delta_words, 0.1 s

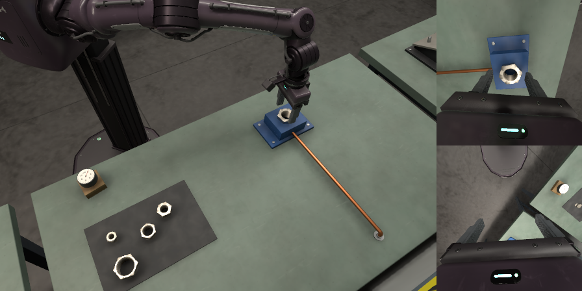R -639 445 476, 0 100 0, 94 0 -35, 110. L 207 700 600, 0 100 0, -35 0 94, 68. Base. Camera 1642, 0 83 56, 100 0 0

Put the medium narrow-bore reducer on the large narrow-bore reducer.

R left 1 tipaway 0 L left 32 up 12 near 27 ccw 19 close 11 B500500500
